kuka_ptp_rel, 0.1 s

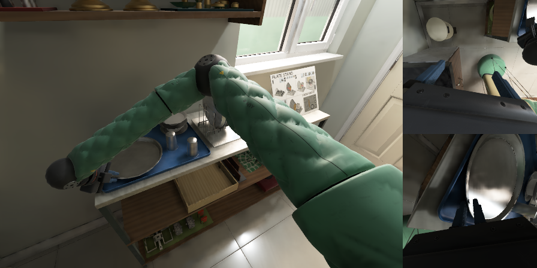R joints 99 -6 -113 104 -112 90 49, 616 247 28, 52 -25 -82, 74 -36 58, 15. L joints 92 97 -68 132 -74 108 -142, 444 529 309, 0 0 -100, 0 -100 0, 110. Torso joints 639. Base. Camera 145 -10 571, 77 -17 -62, -21 -98 1

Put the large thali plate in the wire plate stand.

; hold
